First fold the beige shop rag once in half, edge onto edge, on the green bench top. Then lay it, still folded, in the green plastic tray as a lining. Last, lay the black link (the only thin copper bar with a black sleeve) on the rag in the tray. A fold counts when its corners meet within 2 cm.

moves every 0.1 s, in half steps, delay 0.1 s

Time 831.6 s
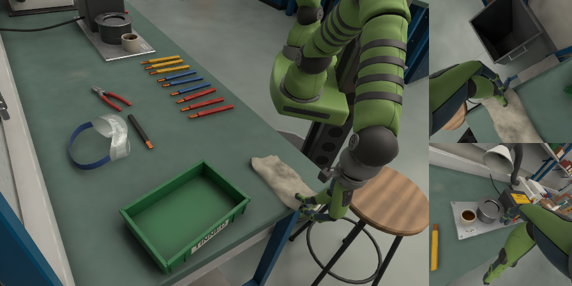C543 R458598574500600500402500521118t515472641i523610644m506610644e574529599 L566646358464576555459435564003t515466646i524450644m506446644e593539427

L489456520468500481500
L487450523470500480500
L485444527470500480500
L484442529470500480500
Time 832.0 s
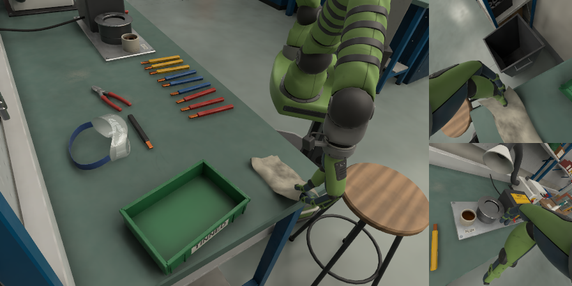C543 R458598574500600500402500521118t515472641i523610644m506610644e574529599 L564639361475589537451455575003t515466646i524449644m506446644e590530441

L485446530471500481500
L487452526477500484500
L493470516487500491500
L499486507
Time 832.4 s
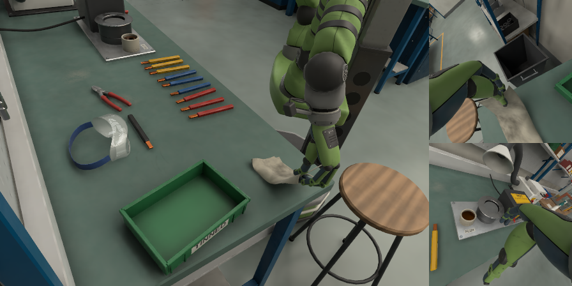C543 R458598574500600500402500521118t515472641i523610644m506610644e574529599 L562629365487597519447476581003t515466646i524449644m506446644e589523454

hold
hold
hold
hold
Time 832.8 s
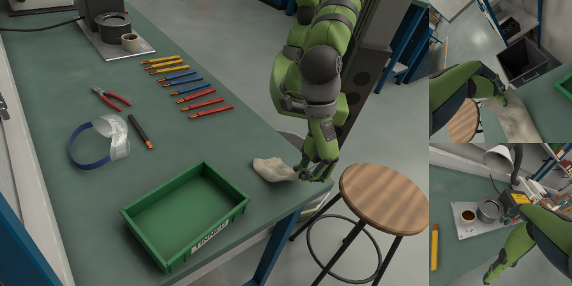C543 R458598574500600500402500521118t515472641i523610644m506610644e574529599 L561628366488598518446479582003t515466646i524449644m506446644e589522456

hold
L501498501
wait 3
L495474514494500497500
L485448527490500493500
L476424540487500491500
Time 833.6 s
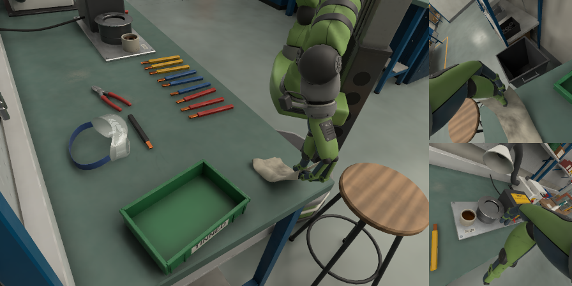C543 R458598574500600500402500521118t515472641i523610644m506610644e574529599 L561627366489598517446480582003t515466646i524449644m506446644e589522457

L470416543487500491500e498480567
L460414534484504491500
L453416521484506491500
L439424503484512491500
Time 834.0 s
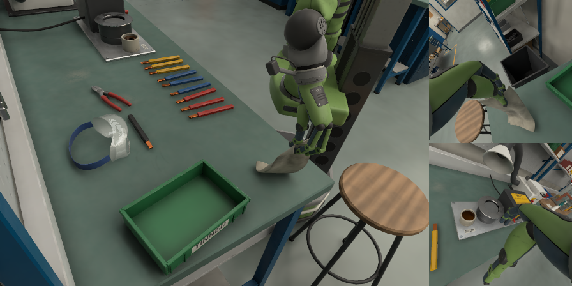C543 R458598574500600500402500521118t515472641i523610644m506610644e574529599 L555612373495600507446491584003t515466646i524449644m506446644e589518469

L433432489486518492500
L426438477484522493500
L426444471486524495500
L424450467486524495500
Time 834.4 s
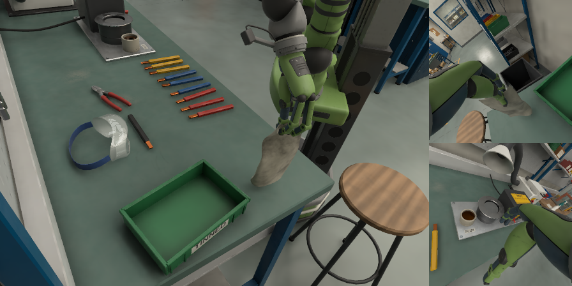C543 R458598574500600500402500521118t515472641i523610644m506610644e574529599 L543598371501600497455503589003t515466646i524449644m506446644e589518470

L422456463486524495500
L424466461487526496500
L425474460489532498500
L428484460492536500500
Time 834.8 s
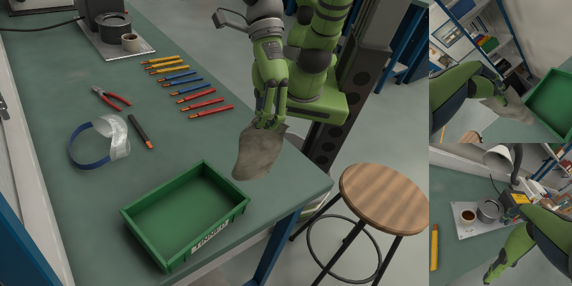C543 R458598574500600500402500521118t515472641i523610644m506610644e574529599 L528590363503599488470512595003t515466646i524449644m506446644e587520462

L431490457493540502500
L431496457493540502500
L431500454492542503500
L431502454493542504500
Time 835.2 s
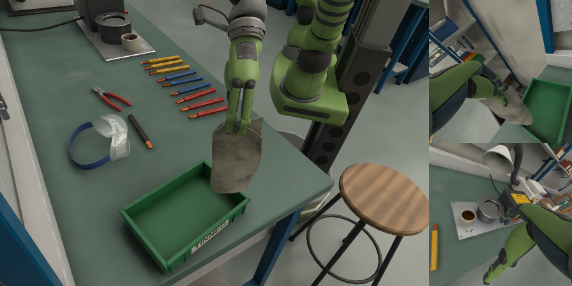C543 R458598574500600500402500521118t515472641i523610644m506610644e574529599 L513588355500599483494517598003t515466646i524449644m506446644e585524453

L429502453493542504500
L429502453494540503500
L429504453494540503500e488542434
L432504453493542504500e489546432
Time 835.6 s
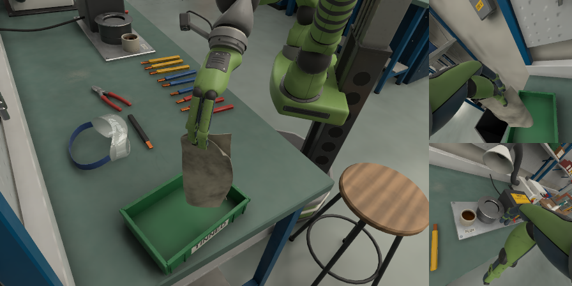C543 R458598574500600500402500521118t515472641i523610644m506610644e574529599 L499589345494598480521521596003t515466646i524449644m506446644e582529443

L433502451493542504500e488554431
L429500453492542503500e482562428
L428502454493540502500
L431502451494540503500
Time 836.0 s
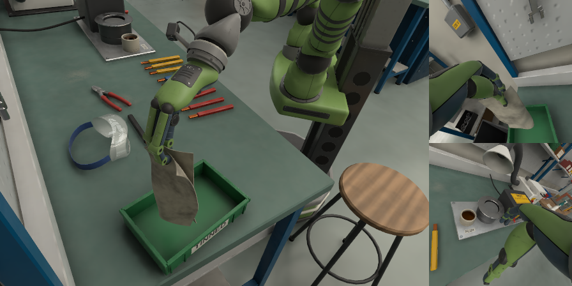C543 R458598574500600500402500521118t515472641i523610644m506610644e574529599 L484590336487597479546525585003t515466646i524449644m506446644e579540430

L433502454494540503500
L445500459493534504500
L457500470494526503500
L477498484497514503500
